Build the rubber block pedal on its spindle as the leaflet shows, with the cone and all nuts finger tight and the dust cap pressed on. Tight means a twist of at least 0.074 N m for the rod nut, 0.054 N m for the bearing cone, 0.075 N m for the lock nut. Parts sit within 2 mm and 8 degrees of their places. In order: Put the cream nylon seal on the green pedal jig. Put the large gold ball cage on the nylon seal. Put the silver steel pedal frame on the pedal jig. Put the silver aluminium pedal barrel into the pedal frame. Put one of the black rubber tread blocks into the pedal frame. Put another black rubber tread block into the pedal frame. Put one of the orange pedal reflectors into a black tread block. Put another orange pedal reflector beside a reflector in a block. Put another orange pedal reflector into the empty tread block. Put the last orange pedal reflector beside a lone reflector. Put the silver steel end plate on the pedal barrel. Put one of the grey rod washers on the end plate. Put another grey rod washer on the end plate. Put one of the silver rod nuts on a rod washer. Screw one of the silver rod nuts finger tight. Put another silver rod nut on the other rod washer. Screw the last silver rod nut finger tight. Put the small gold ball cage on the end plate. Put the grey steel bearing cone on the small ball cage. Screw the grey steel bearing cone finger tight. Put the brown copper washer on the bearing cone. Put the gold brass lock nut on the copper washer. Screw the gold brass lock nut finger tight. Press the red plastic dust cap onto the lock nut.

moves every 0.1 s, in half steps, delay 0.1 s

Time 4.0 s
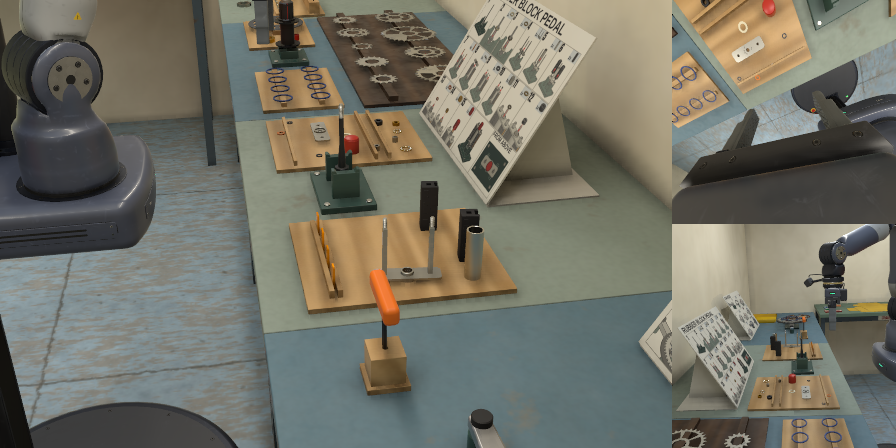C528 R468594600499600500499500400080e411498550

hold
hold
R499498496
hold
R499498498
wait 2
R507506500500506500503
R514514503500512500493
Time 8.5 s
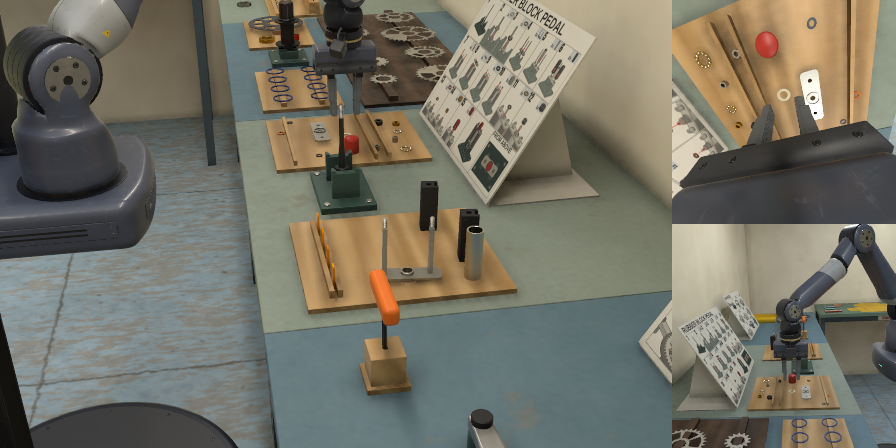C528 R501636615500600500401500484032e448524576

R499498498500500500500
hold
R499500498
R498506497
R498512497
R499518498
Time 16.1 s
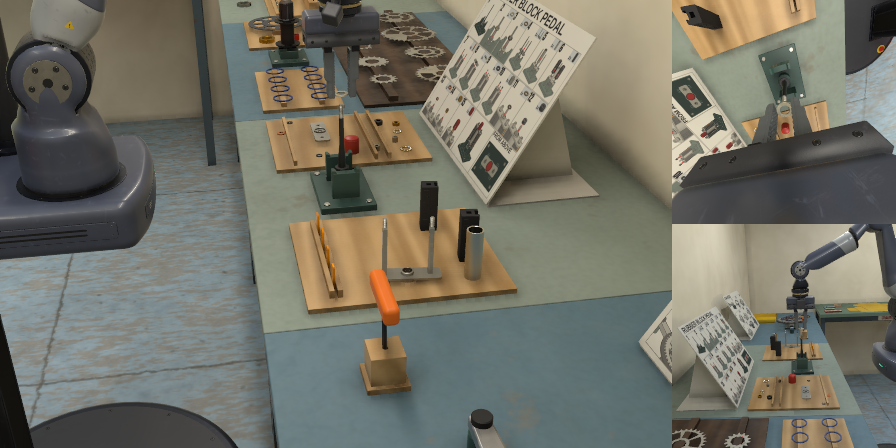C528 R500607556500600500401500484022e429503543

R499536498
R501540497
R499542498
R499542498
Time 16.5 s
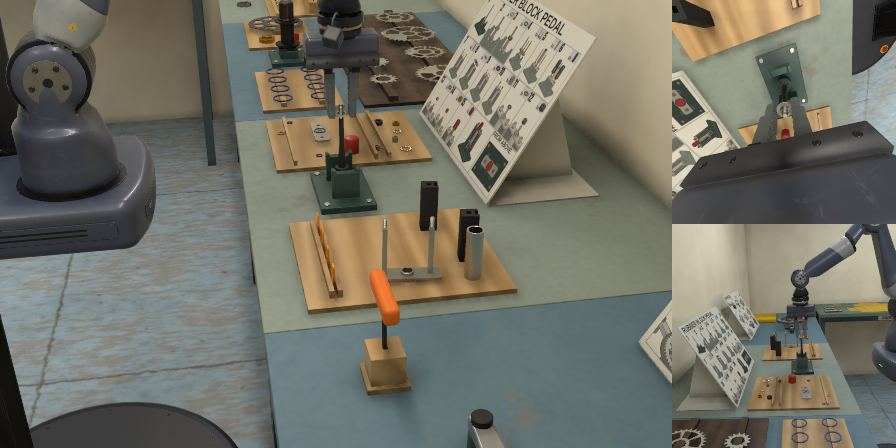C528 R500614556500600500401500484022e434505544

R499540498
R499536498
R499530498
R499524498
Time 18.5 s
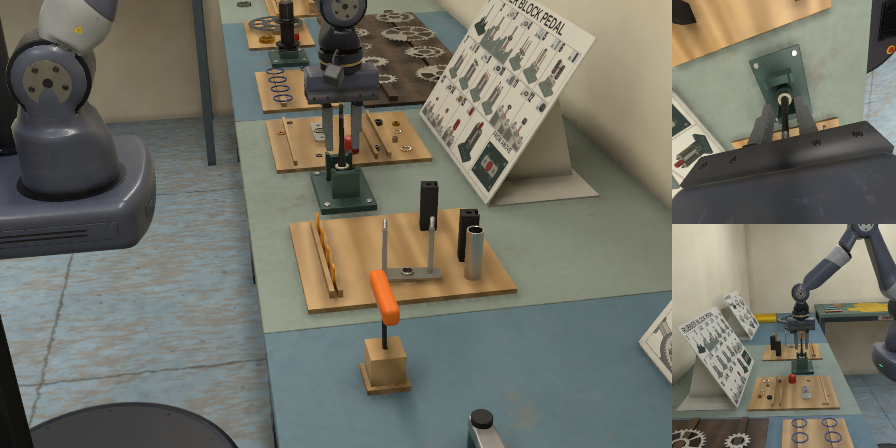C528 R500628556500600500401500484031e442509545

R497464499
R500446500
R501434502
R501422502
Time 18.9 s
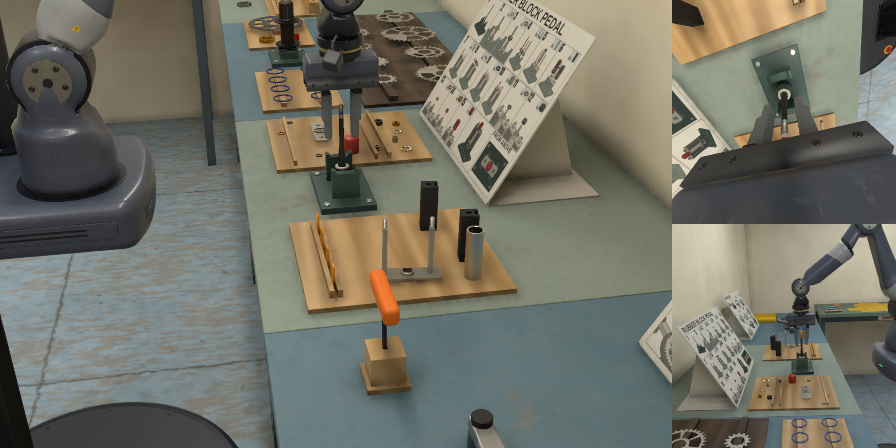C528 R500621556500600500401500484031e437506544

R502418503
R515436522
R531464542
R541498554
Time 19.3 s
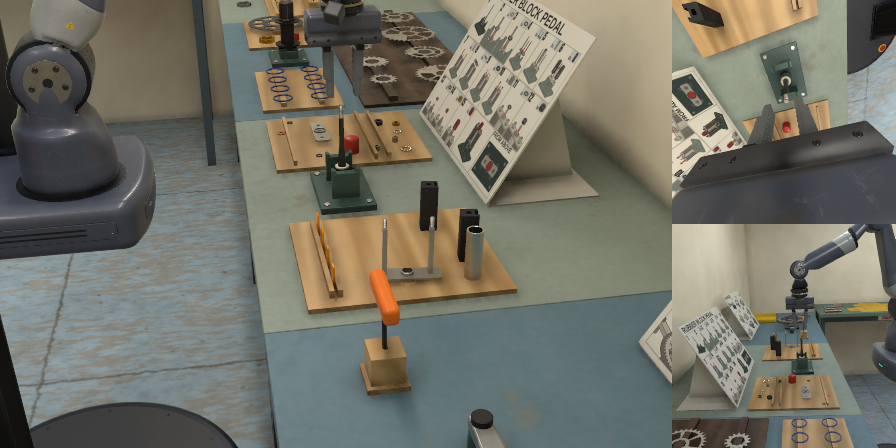C528 R502605558500600500401500484031e430503544

R547524560
R550536563
R551534565
R550532567
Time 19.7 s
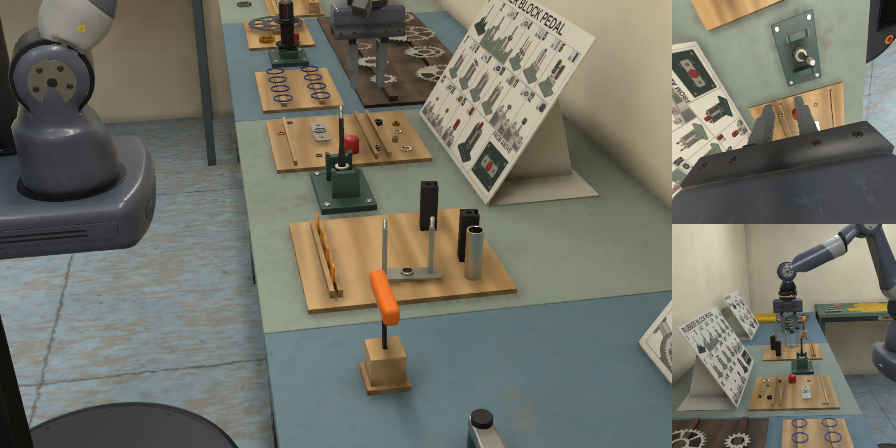C528 R512608571499600499401499484031e441509550

R547532567
R546532565
R546532561
R538542554
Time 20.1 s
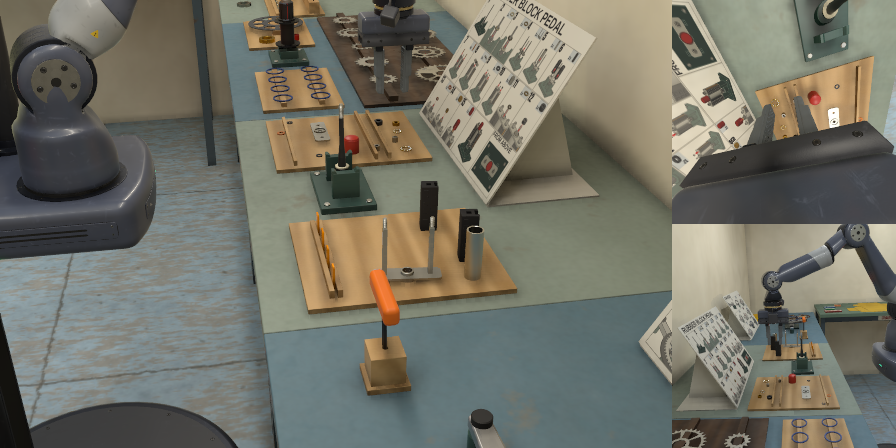C528 R523615586499600499401499484031e452519559

R528556541
R515566529
R505568518
R500562507
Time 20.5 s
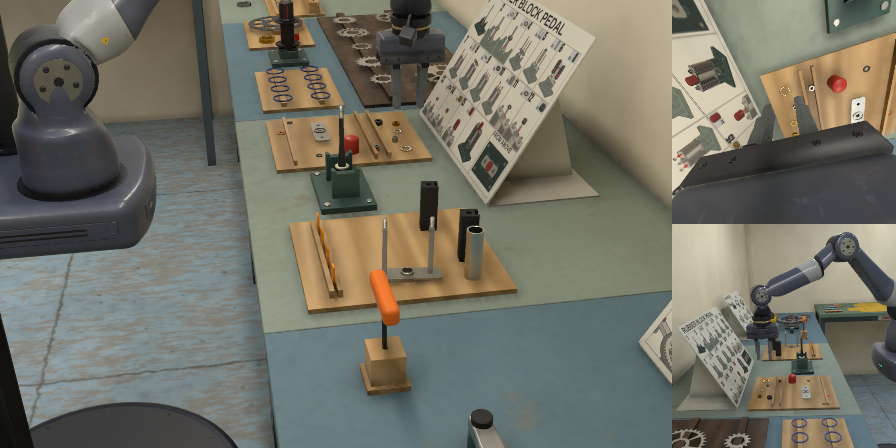C528 R530627596499600499401499484031e461530566

R497552499
R496538498
R497526499
R499510498
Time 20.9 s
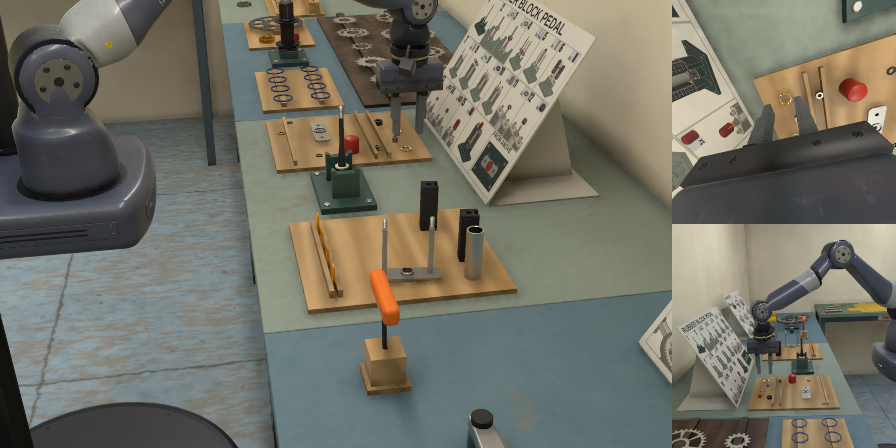C528 R530639597500600500401500484031e464536568

hold
hold
hold
hold
R498502497
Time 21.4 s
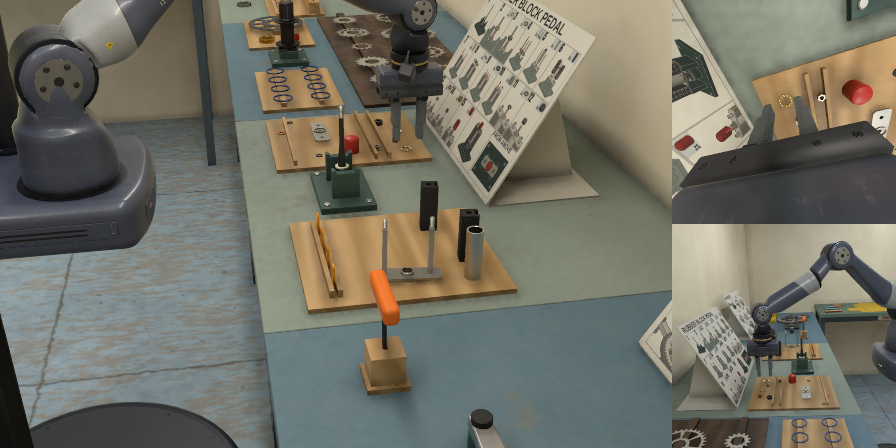C528 R530641598500600500401500484031e465536568

R496508498
R496514498
R497516499
R497516499
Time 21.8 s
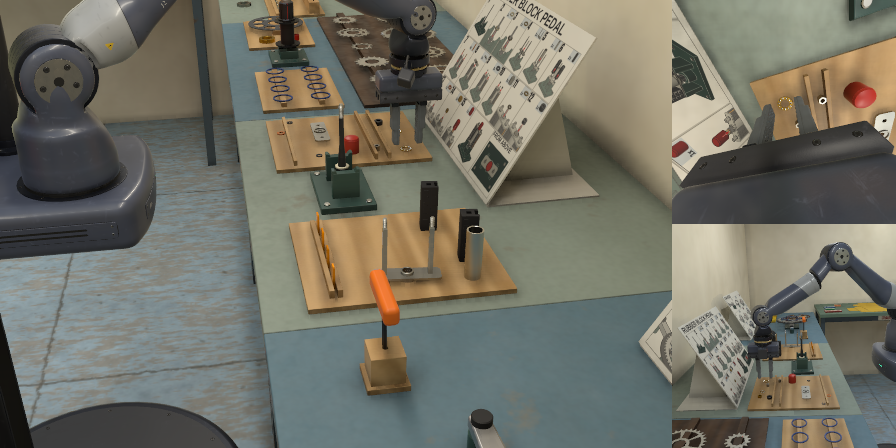C528 R529643597500600500401500484031e465537568

R496512498
R496508498
R497506499
hold
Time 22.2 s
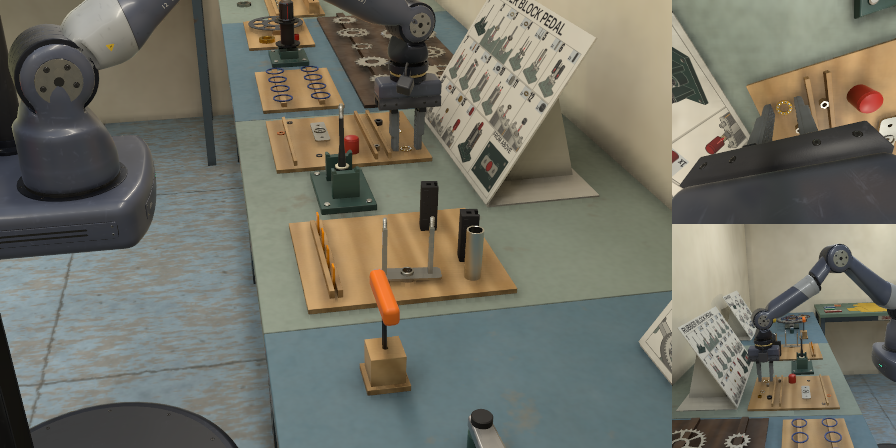C528 R529646597500600500401500484031e466538569

hold
hold
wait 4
R496496498
hold
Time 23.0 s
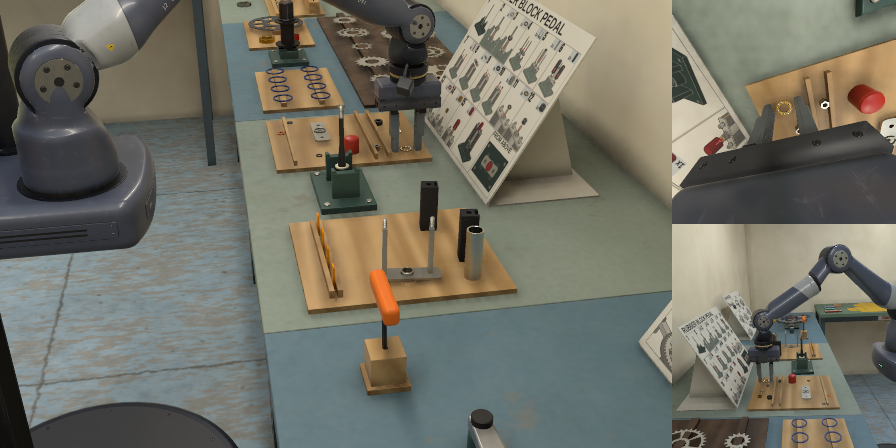C528 R529647598500600500401500484031e466539569

hold
hold
R499502498
hold
R499500498
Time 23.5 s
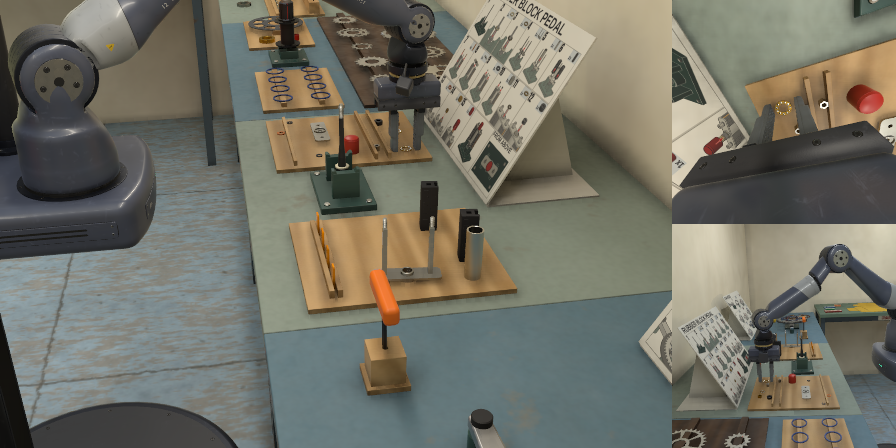C528 R529647598500600500401500484031e466539569

R499500498500500500497
hold
R499500498500500500497
hold
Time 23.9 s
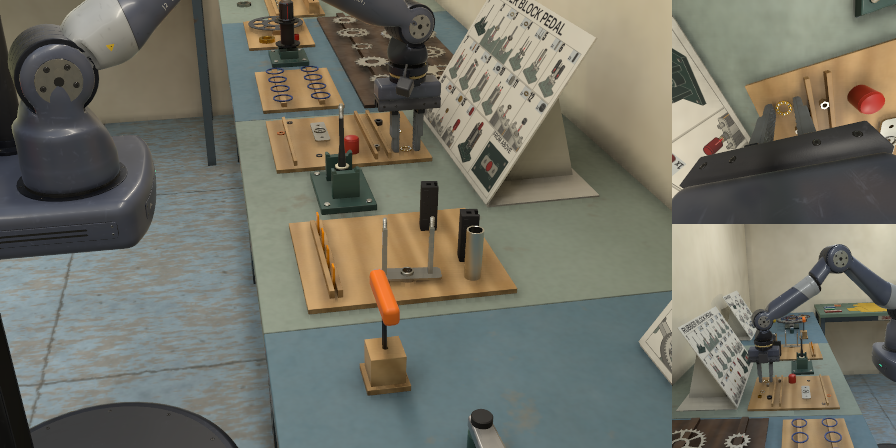C528 R529647598500600500401500484027e466539569

R499500498500500500497
hold
R498500497500500500497
hold
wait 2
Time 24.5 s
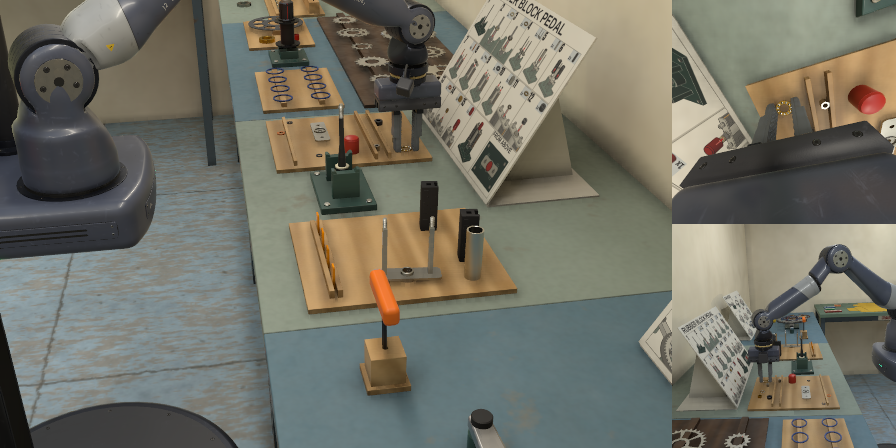C528 R529647598500600500401500484022e466539569

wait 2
R497484499
R497466499
R498446497
R493434490
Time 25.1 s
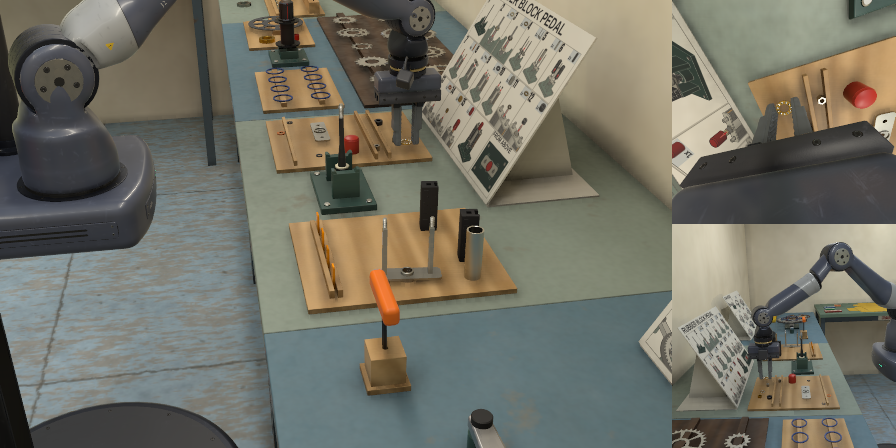C528 R529642598500600500401500484022e465537568

R483432475
R473434463
R467436455
R465438451
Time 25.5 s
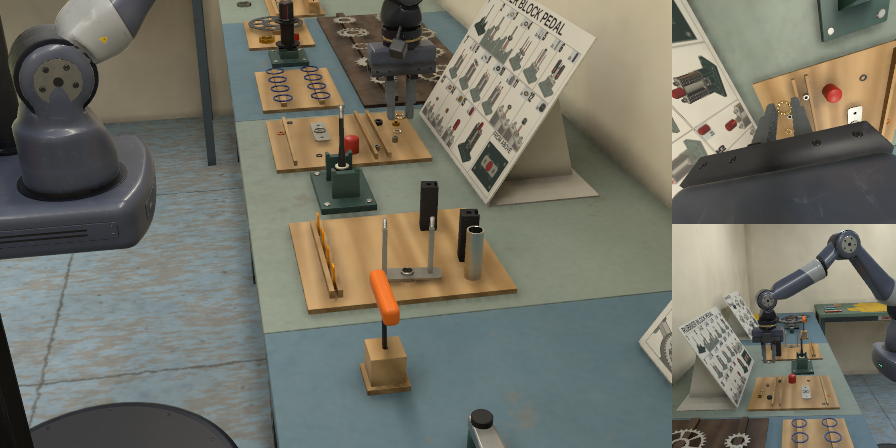C528 R525628592500600500401500484022e459527564

R464442450
R460444447
R459442446
R460442445
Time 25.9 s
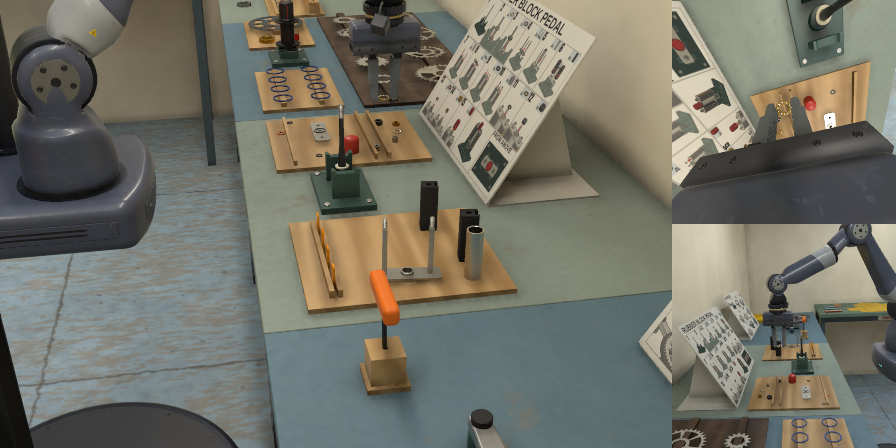C528 R517615581500600500401500484022e449516557

R462448444
R460456445
R458468441
R458486441
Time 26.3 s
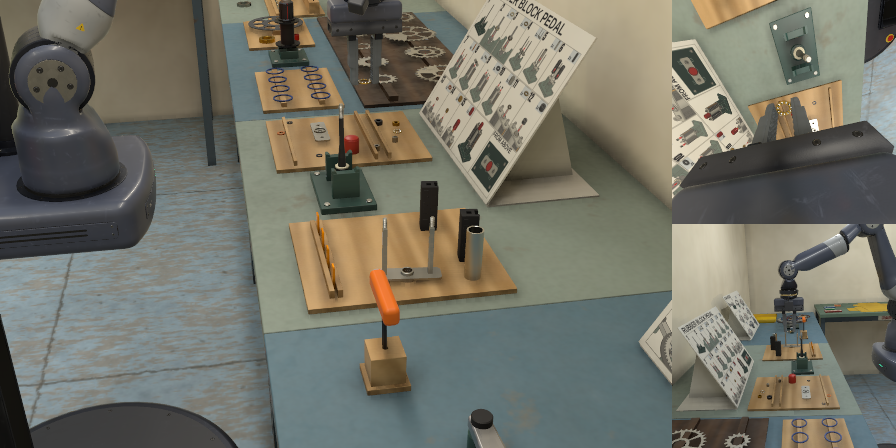C528 R508605569500600500401500484022e438507549

R461502449
R469510461
R477510470
R484506480
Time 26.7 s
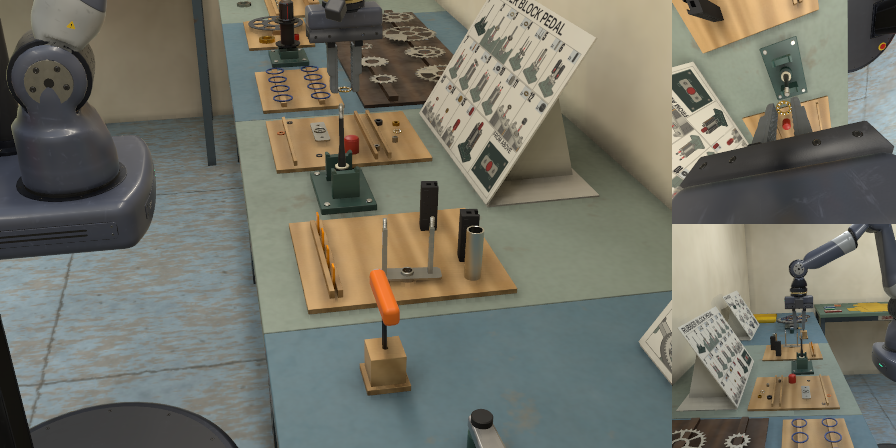C528 R501605559500600500401500484022e430503544

R492504488
hold
hold
hold
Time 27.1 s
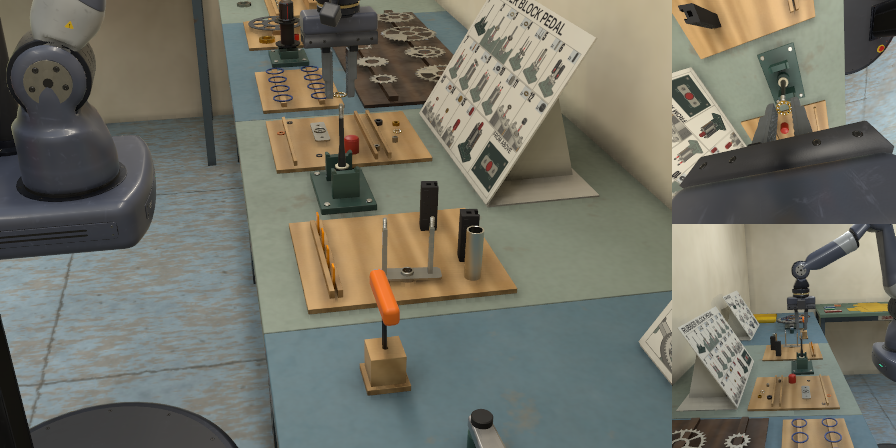C528 R499606557500600500401500484022e429503543

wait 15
R500502500
R500506500
R500508500
R499506498
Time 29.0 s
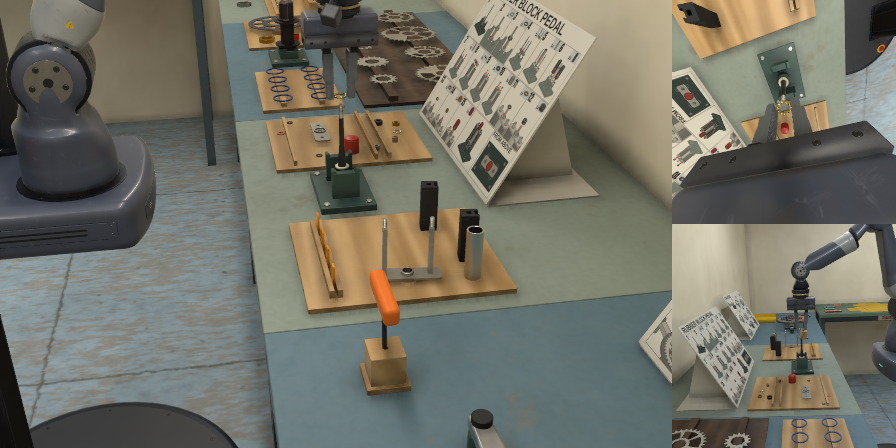C528 R500607557500600500401500484022e430503543

R501506497
R501508497
R501508497
R502506499
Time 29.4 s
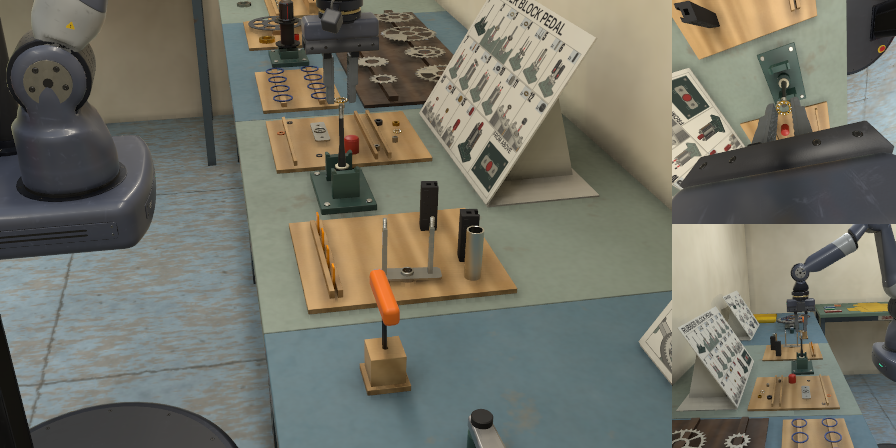C528 R500609557500600500401500484022e431503543

R500504500
hold
hold
hold
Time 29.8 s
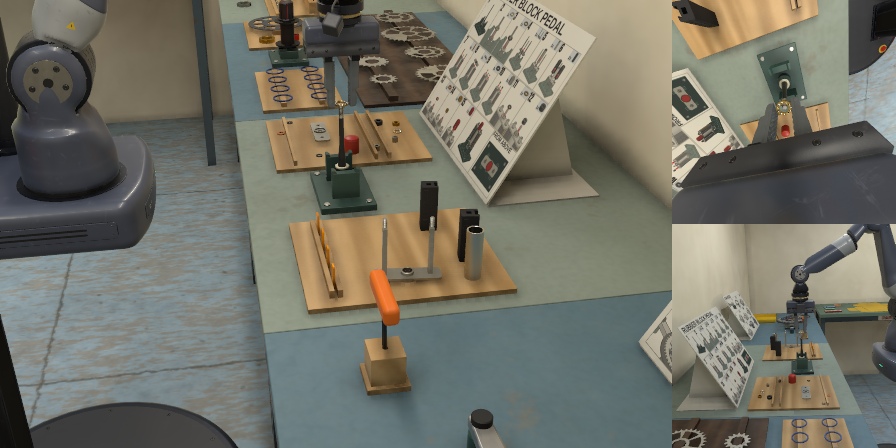C528 R500610557500600500401500484022e431504544

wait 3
R497506499
R497512499
R497516499
R497520499
R497524499
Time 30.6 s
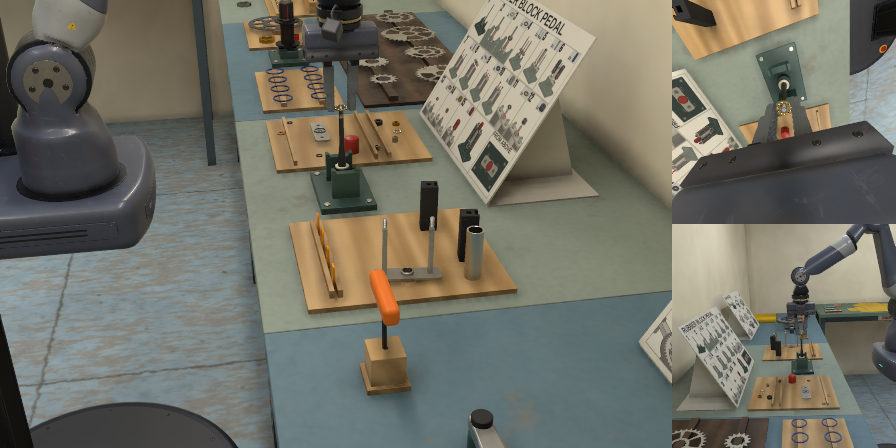C528 R500612557500600500401500484022e432504544

R499526498
R501526497
R501526497
R499526498
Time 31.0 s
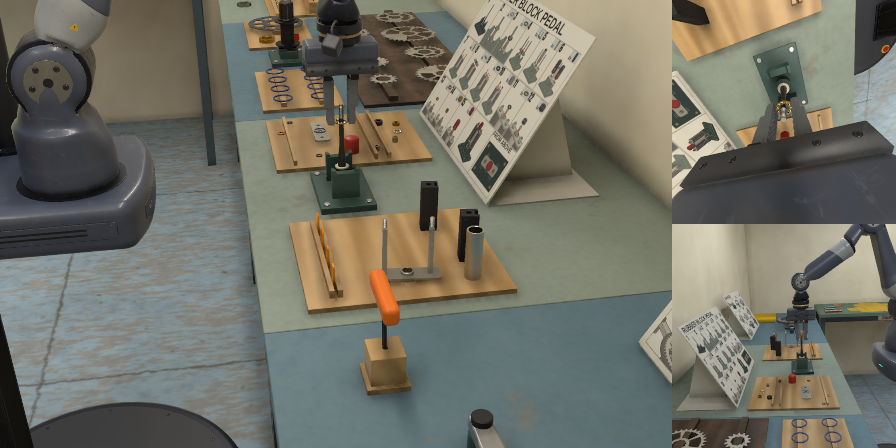C528 R500618557500600500401500484022e436506544

R497524499
R497522499
R497520499
R500518500
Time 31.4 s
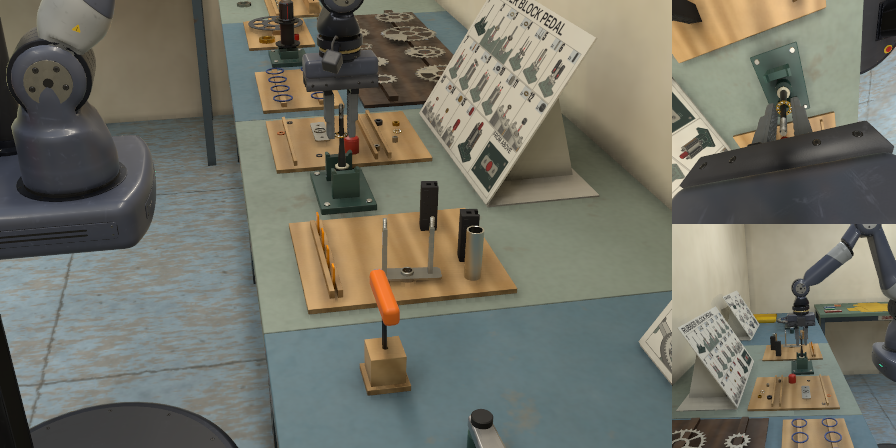C528 R500624557500600500401500484022e439507545

R500516500
R500512500
R499508498
hold
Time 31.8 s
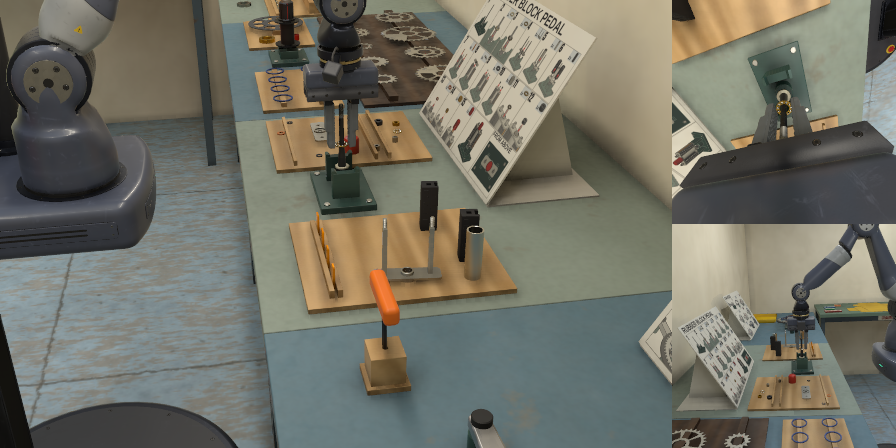C528 R500627557500600500401500484022e441509546

hold
hold
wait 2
R499500498500500500510
hold
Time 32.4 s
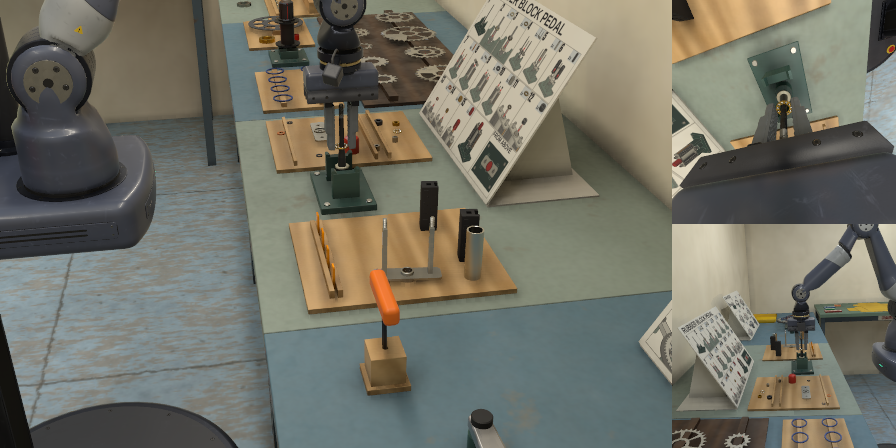C528 R500628557500600500401500484023e442509546

hold
hold
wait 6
R499482498
R499464498
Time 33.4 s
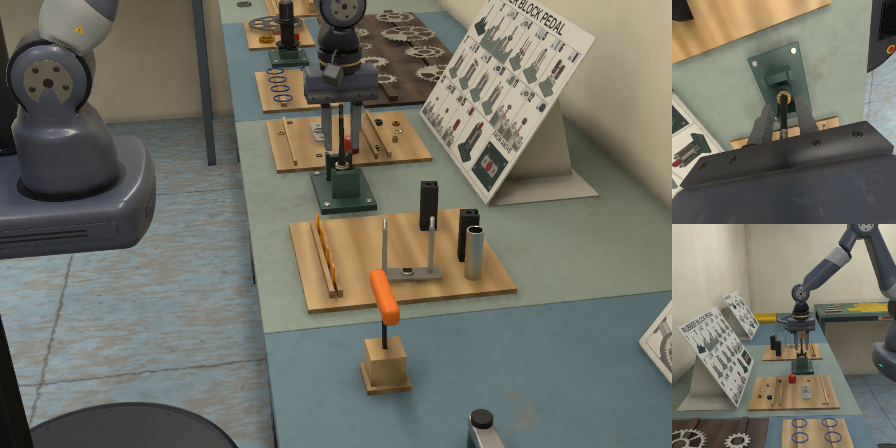C528 R500628557500600500401500484032e442509546

R499448498
R499434498
R500422500
R502418499500500500506
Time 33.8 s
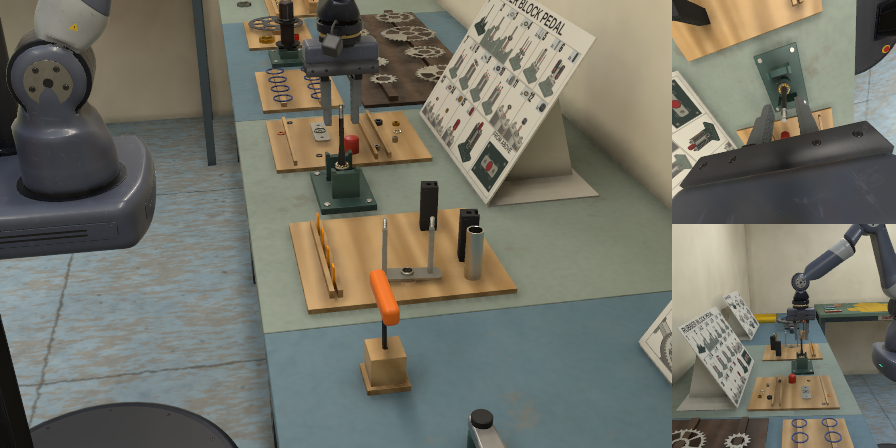C528 R500615557500600500401500484032e435505544

R507430478
R515450454500502500510
R519480434
R519506424500504500511
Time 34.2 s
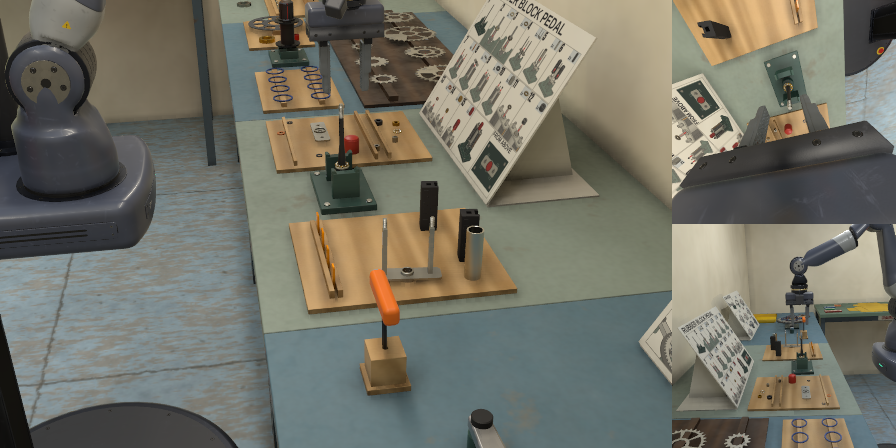C528 R502602552500600500401500485047e428502542

R521516421
R524516417500504500511
R522514415500504500500
R522514418500504500509
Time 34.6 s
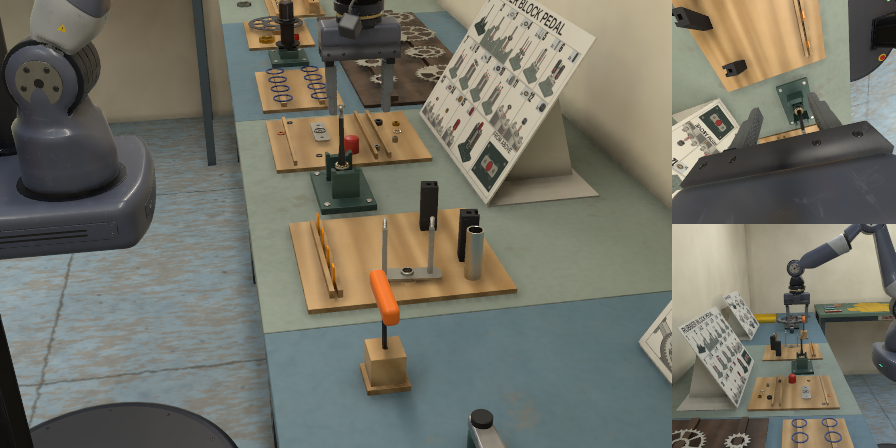C528 R507605533500600500401500488067e433504536

R524516421
R525514426499502498506
R522512439
R518508452498502501500
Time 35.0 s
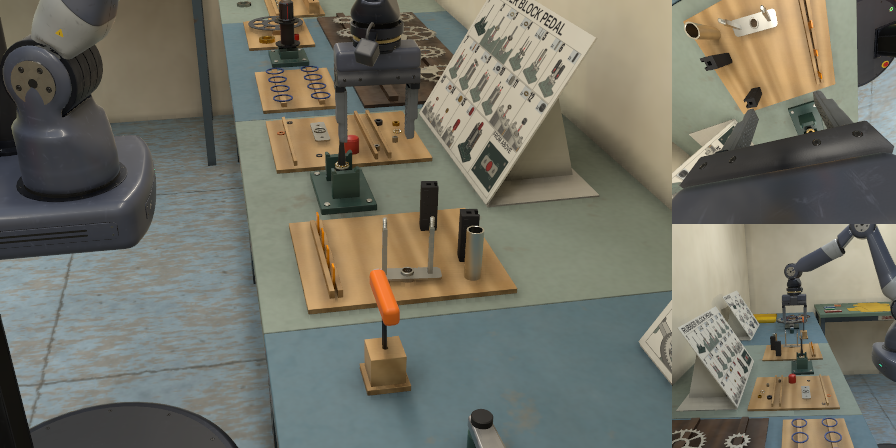C528 R513608516500600501401500490082e439507529

R513506465
R507504478499502498500
R503502491
R499500498500500500505
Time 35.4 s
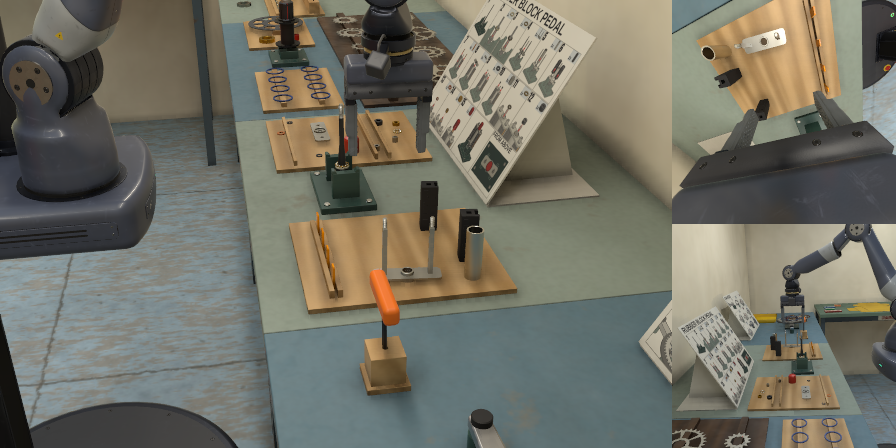C528 R515610509500600500400500491082e443510526

hold
R497498499500500500497
hold
hold
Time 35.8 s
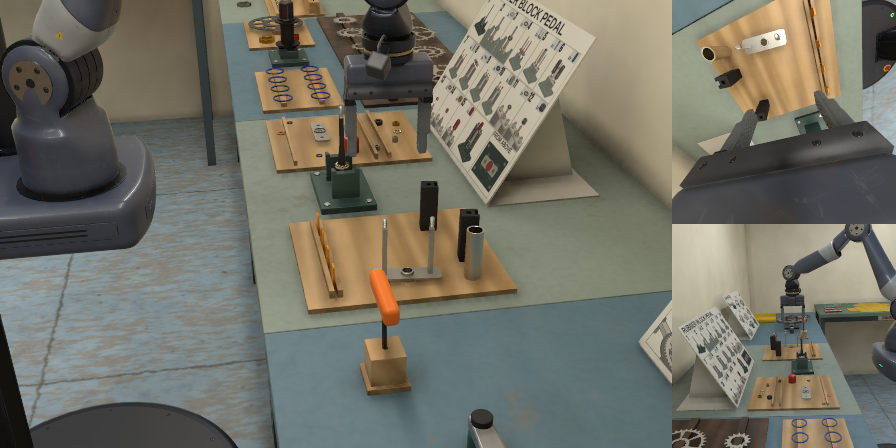C528 R515610509500600500400500491084e443510526

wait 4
R498498501
hold
R498500501
hold
hold
R502502489
R504506478500502500500
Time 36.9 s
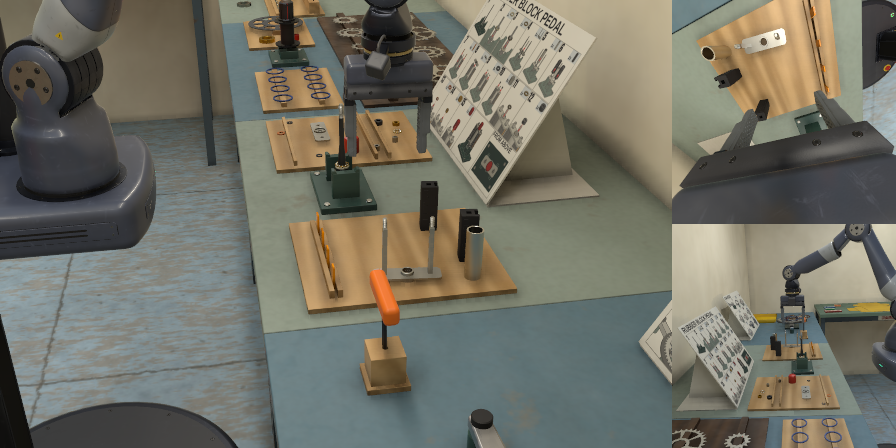C528 R515610509500600500400500491084e443510526

R508510466
R511512456500504500500
R516510448
R517508443499504498500
